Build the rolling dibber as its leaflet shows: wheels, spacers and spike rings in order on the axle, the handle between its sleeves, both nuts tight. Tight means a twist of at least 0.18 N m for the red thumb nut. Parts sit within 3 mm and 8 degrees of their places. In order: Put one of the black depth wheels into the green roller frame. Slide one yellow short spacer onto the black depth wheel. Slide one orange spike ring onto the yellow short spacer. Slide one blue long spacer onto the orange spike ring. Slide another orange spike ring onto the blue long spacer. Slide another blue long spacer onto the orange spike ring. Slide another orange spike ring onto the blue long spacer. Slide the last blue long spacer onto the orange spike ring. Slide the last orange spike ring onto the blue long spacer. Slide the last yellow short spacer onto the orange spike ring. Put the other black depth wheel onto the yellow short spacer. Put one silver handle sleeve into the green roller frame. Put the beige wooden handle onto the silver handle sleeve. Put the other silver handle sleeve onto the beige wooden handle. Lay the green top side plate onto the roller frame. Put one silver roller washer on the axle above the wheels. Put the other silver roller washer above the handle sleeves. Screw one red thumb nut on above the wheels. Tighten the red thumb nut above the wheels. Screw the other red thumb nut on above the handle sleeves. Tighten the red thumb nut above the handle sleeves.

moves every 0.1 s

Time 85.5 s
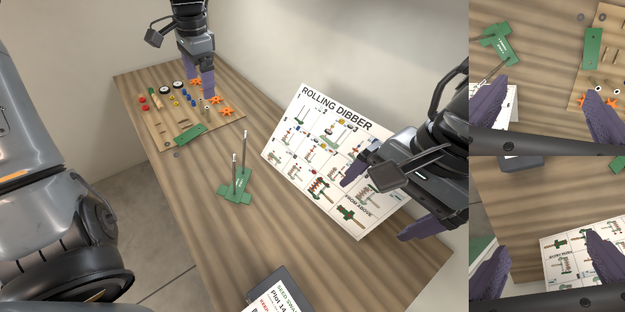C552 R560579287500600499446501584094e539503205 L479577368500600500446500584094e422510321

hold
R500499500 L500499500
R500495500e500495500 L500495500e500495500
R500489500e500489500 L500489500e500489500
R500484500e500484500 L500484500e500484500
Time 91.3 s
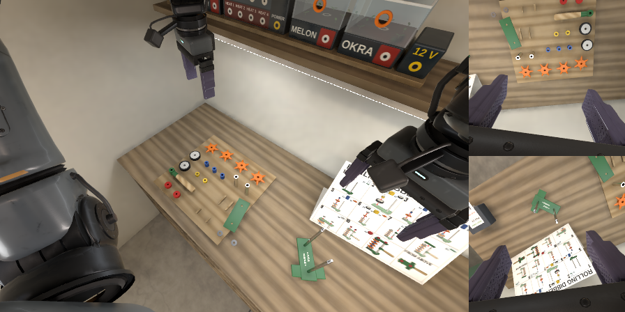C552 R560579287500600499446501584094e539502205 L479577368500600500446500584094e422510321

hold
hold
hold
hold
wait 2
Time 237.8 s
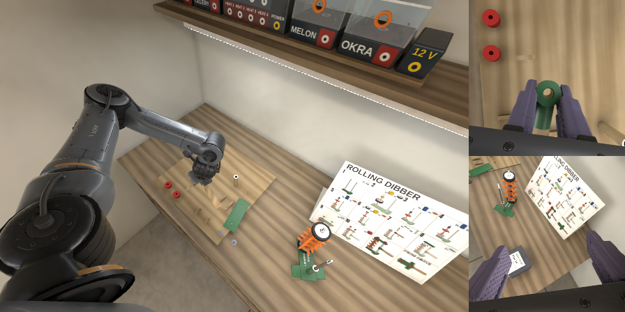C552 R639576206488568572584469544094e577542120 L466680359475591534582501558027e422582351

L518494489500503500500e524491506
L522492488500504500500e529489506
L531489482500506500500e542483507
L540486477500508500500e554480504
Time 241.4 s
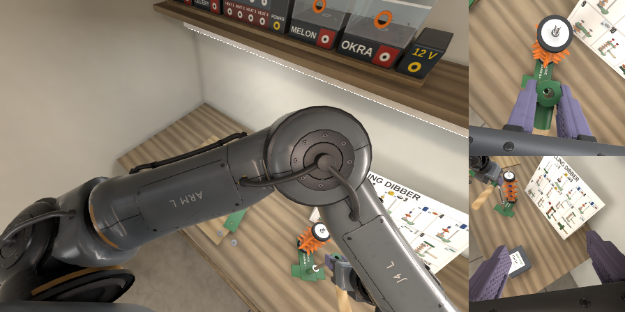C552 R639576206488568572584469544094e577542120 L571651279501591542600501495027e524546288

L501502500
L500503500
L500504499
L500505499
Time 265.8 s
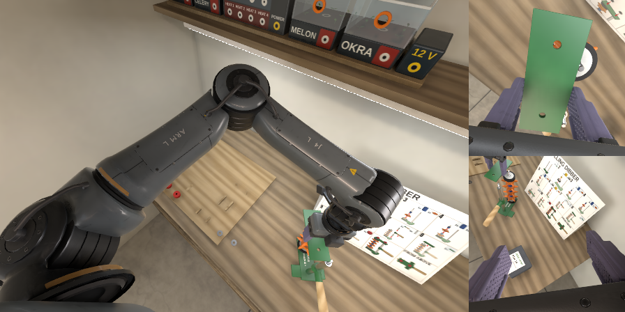C552 R639576206488568572584469544094e577542120 L563653294499600500600501493056e505558329

L504500497
L504499497
L505499497
L505499497
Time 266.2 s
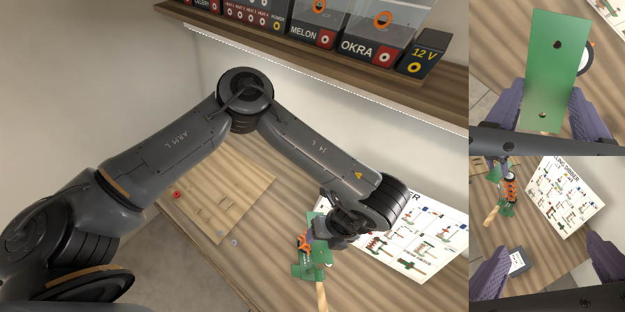C552 R639576206488568572584469544094e577542120 L565653293499600499600501493056e507558327

L504499497
L504499497
L504500497
L504500497
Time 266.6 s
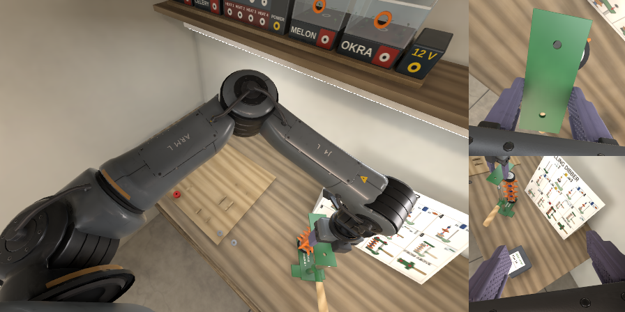C552 R639576206488569572584469544094e577542120 L567653291499600500600501493056e508559326

L504499497
L504499497
L504499497
L504500496
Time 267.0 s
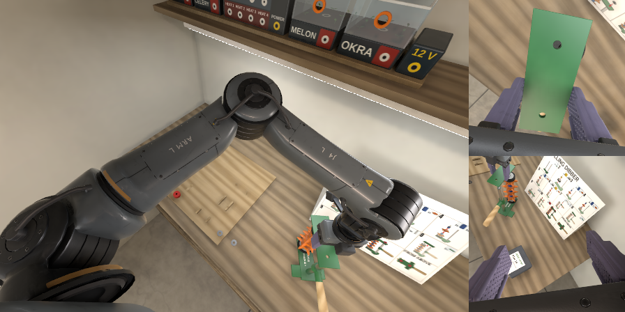C552 R639576206488569572584469544094e577542120 L569653290499600500600501493056e510559324

L504500496
L504500497
L504499497
L504499497
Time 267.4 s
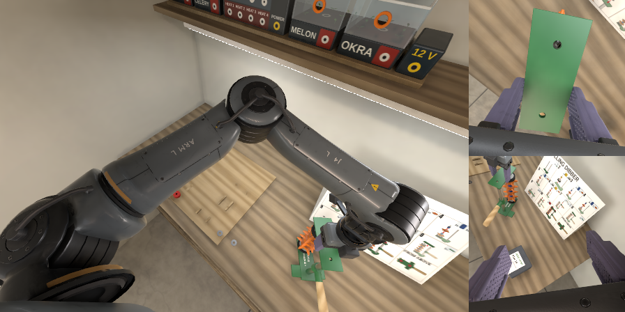C552 R639576206488568572584469544094e577542120 L570654288499600500600501493056e511560322

L504500497
L503500498
L501501499
L500501500
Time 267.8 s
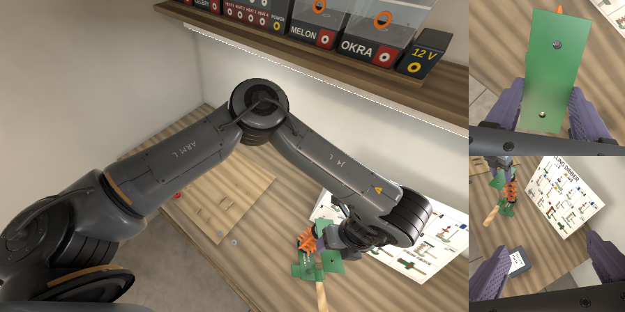C552 R639576206488568572584469544094e577542120 L571654287499600500600501493056e512560321

L500501500
L501501500
L501502500
L500503500
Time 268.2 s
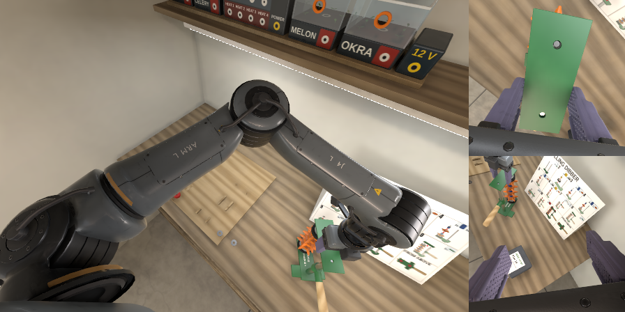C552 R639576206488568572584469544094e577542120 L572655287499600500600501493056e513561321

L500503500
L500504500
L500504500
L500504500
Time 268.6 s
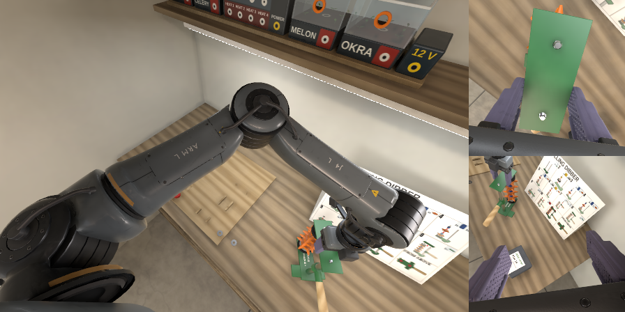C552 R639576206488568572584469544094e577542120 L571658288499600500600501493056e513562321

L501504500
L501504500
L500503500
L500503500
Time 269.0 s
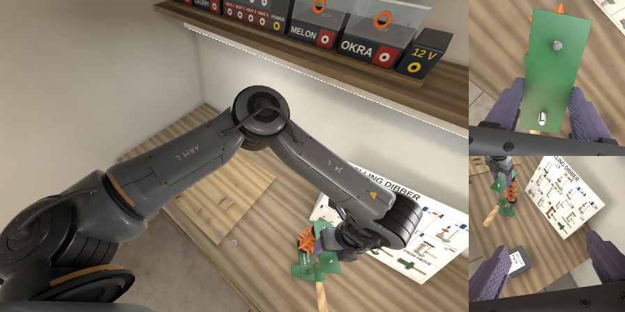C552 R639576206488568572584469544094e577542120 L572660287499600500600501493056e513563321

L500502500
L500502500
L500502500
L500502500
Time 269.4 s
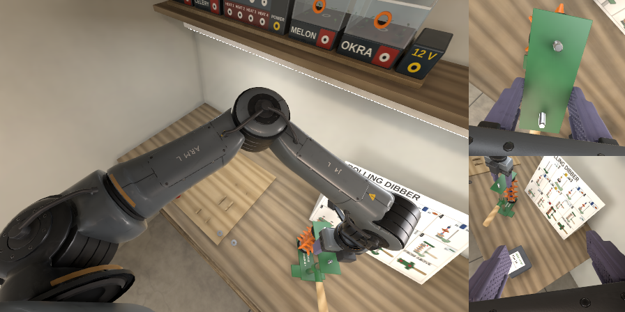C552 R639576206488568572584469544094e577542120 L572661287499600500600501493056e513564321

hold
L500499500
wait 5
L500500500500500500516
hold
hold
hold
hold
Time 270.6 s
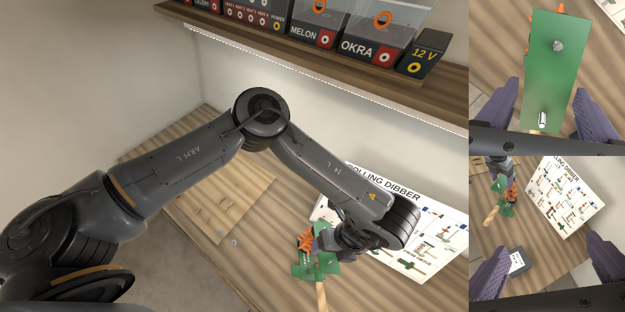C552 R639576206488568572584469544094e577542120 L572661287499600500600501493072e513564321

hold
L500499501
L496488501
L491477502500499500468
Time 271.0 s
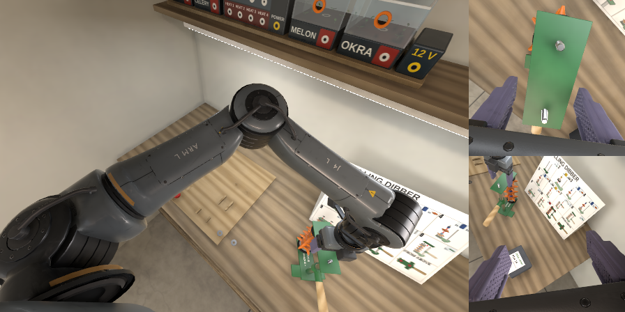C552 R639576206488568572584469544094e577542120 L570657288499600500600501493072e512563321

L479482506500494499500e484481515
L466494510500488500500e478485522
L458504512500485500500e474496527
L456510512500484500500
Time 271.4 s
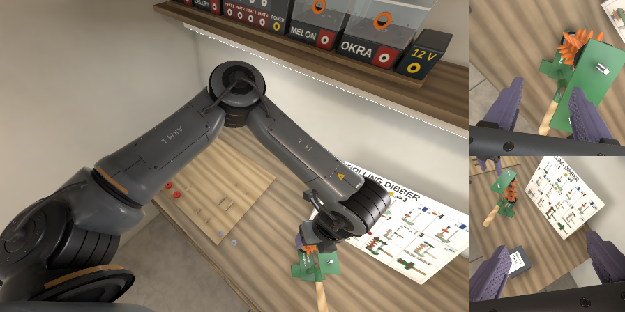C552 R639577206488568572584469544094e577543120 L555655292501600500599499511051e503558331

L454515511500485501500
L455519510500485501500
L457523510500485500500
L459527511500485500500
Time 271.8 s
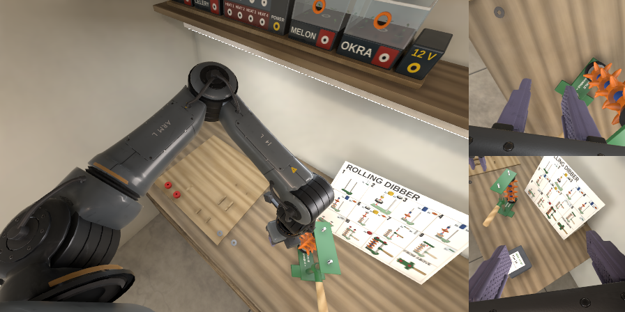C552 R639577206488568572584469544094e577543120 L535664296500600500594500534040e491563341

L463531509500485501500
L466534508500485501500
L466535507500485500500
L466535508500485500500
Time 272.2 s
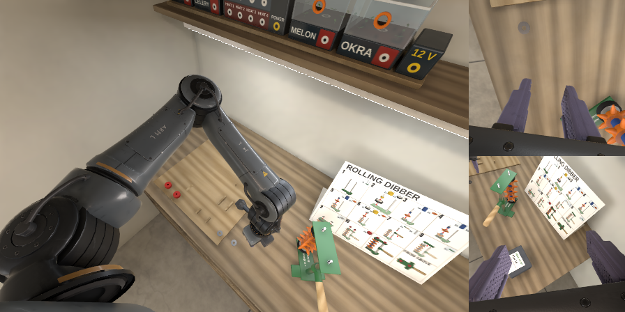C552 R639577206488568572584469544094e577543120 L522678299500600500585500553040e481574347

L466536508500485500500
L468537508500485500500
L470537507500485500500
L474536507500487499500
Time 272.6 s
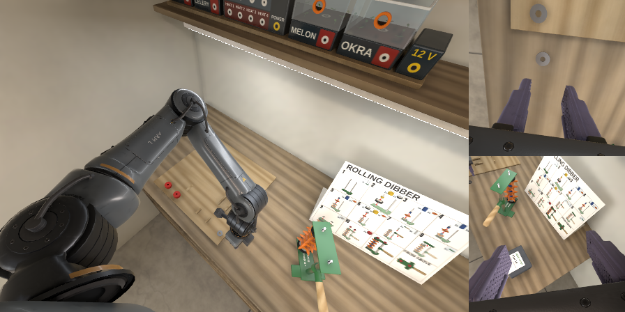C552 R639577206488568572584469544094e577543120 L508694302500600500570500571040e470585351

L481533505500492499500
L489528502500497500500
L496517500
hold
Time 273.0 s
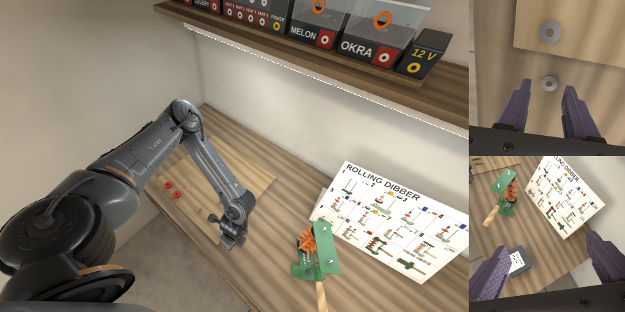C552 R639577206488569572584469544094e577543120 L502706303500600500565500576040e466592350

hold
hold
hold
L500502501
L501504501
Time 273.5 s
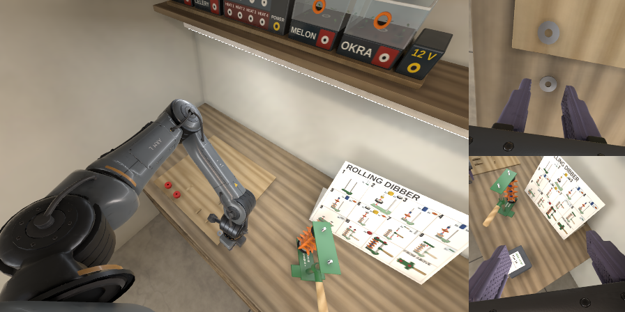C552 R639577206488568572584469544094e577543120 L502706303500600500565500576040e466592350

L501505501
L500505501
L499504501
L499504501
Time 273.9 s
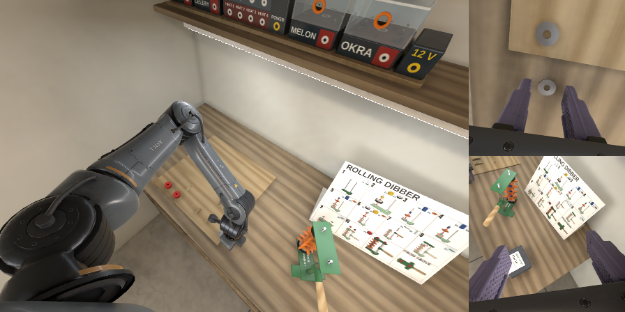C552 R639577206488568572584469544094e577543120 L502708304500600500565500576040e466594350

L500505500
L500506500
L500505500
L500504500
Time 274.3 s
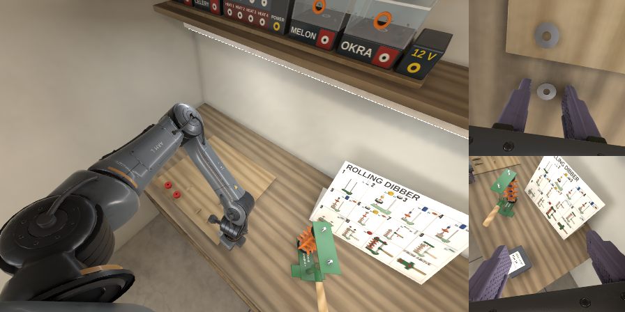C552 R639577206488568572584469544094e577543120 L502711304500600500565500576040e466595350

L501504500
L500503500
L500503500
L500503501
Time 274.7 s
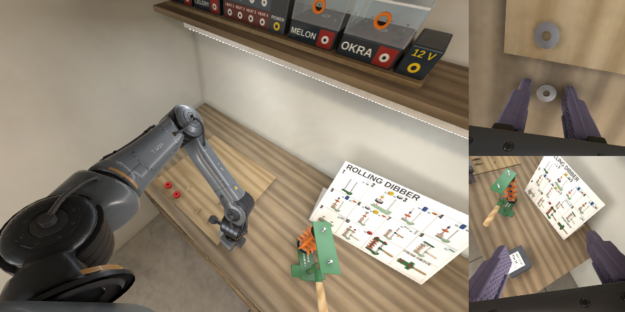C552 R639577206488568572584469544094e577543120 L502712304500600500565500576040e466596349

L500500500
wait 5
L500500501500500500470
hold
hold
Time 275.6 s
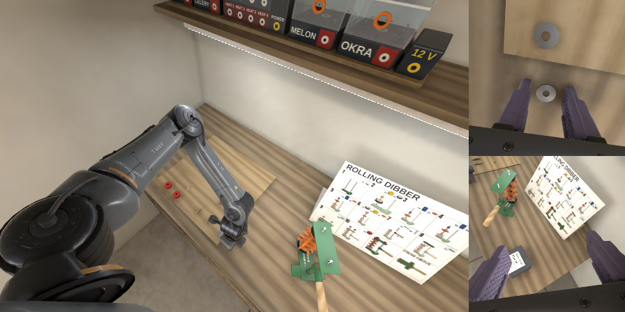C552 R639577206488568572584469544094e577543120 L502712304500600500565500576040e466596349

hold
hold
hold
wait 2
L501487500
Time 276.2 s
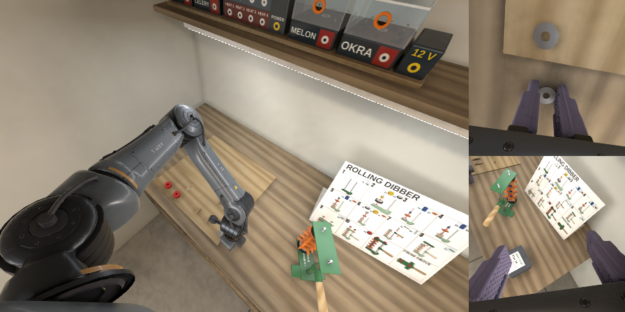C552 R639577206488568572584469544094e577543120 L502712304500600500565500576021e466596349

L504474500
L509468501500497500500
L513468501500495500500
L519469500500493500500e511482500
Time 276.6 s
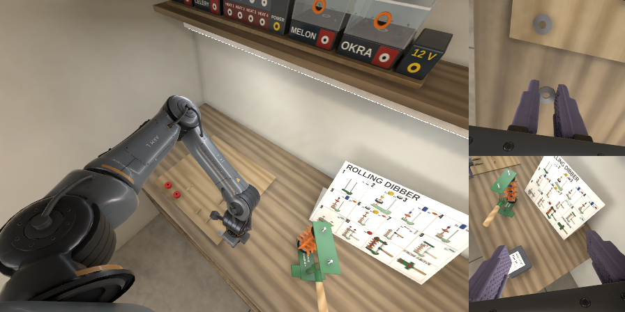C552 R639577206488568572584469544094e577543120 L505699304500600500562500578021e465589351

L524471499500491501500
L528473499500490501500
L530475500500490500500
L529474501500490500500
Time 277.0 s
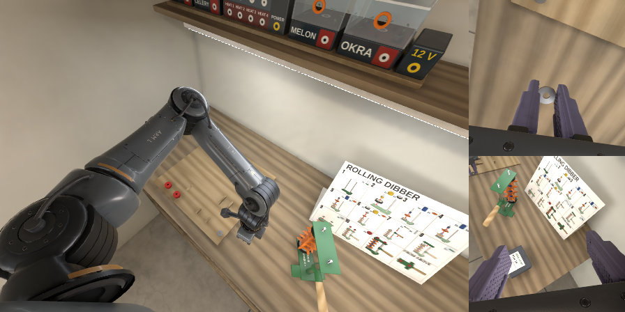C552 R639577206488568572584469544094e577543120 L517687304500600500550500587021e473583350

L528473501500490500500
L529474500500490500500
L530475499500490500500
Re500500500 L529474499500490500500e517484493
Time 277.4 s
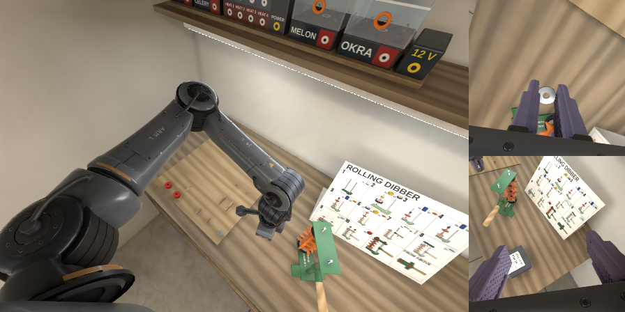C552 R639577206488568572584469544094e577543120 L530675304500600500536500593021e480577348

Re500500500 L528473500500490500500e517477492
L528473501500490500500e518473490
L528474500500490500500e517472489
L528475499500490500500e517474487
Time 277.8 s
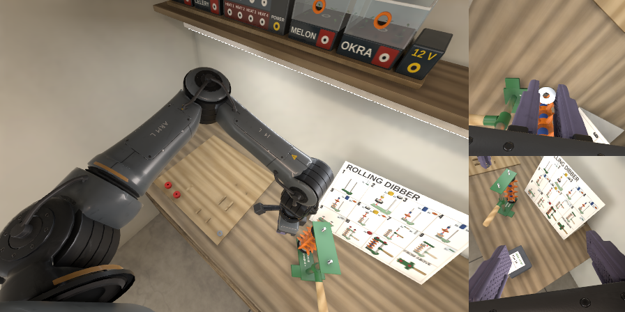C552 R639577206488568572584469544094e577543120 L541664304500600500523500597021e488566343

L529476499500490500500e517479486
L532478499500490500500e519481484
L534482499500489500500e520483482
L536486500500489500500e521490481
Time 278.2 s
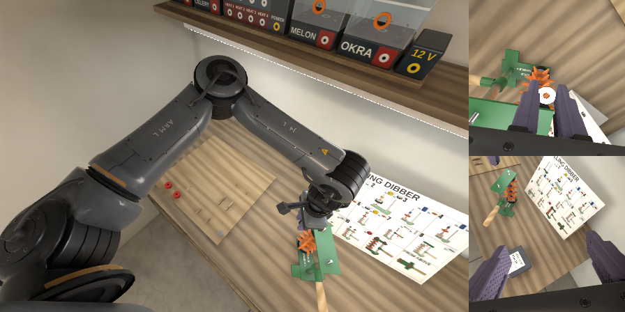C552 R639577206488568572584469544094e577543120 L557653304500600500505500600021e497558336

L536489500500490500500
L538493499500490499500
L536499498500490499500
L524504495500492500500
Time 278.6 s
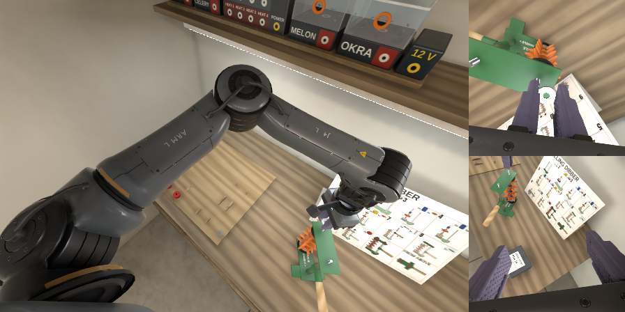C552 R639577206488569572584469544094e577543120 L573650304500600499489501599021e507558327

L512507492501495500500
L505506494501497499500
hold
hold
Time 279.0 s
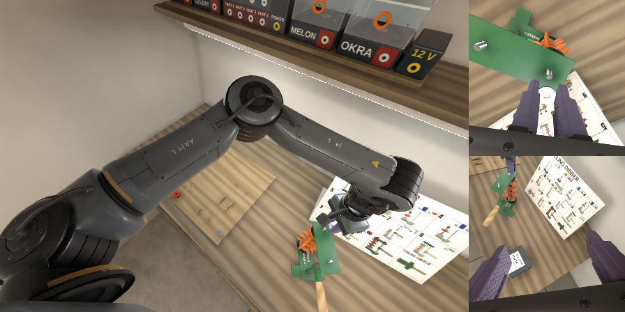C552 R639577206488569572584469544094e577543120 L577652302501600500484500599021e510560324

hold
hold
L499500500
L497501499
L495501499
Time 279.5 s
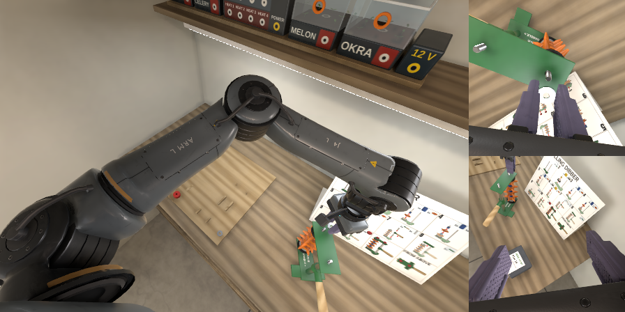C552 R639577206488568572584469544094e577543120 L576653302501600500484500599021e510560324

L495501499
L496501499
L496502498
L496502499
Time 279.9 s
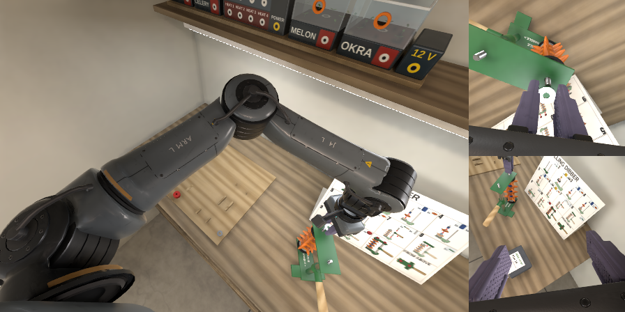C552 R639577206488568572584469544094e577543120 L574653301501600500484500599021e509561326

L496501499
L496501499
L496501499
L497501500499500501500
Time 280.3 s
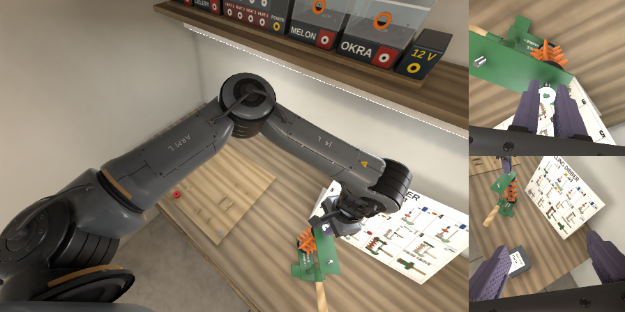C552 R639577206488568572584469544094e577543120 L572654301501600500484500599021e508561327

L498502500
L499503500500500500500
hold
L500502500
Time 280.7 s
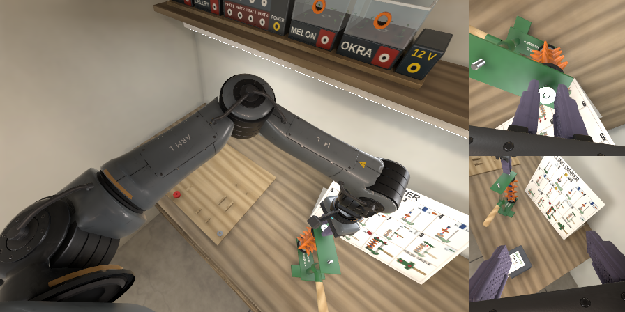C552 R639577206488568572584469544094e577543120 L572655301500600499484501599021e507562327

L500502500
L500503500
L500504500
L500506499
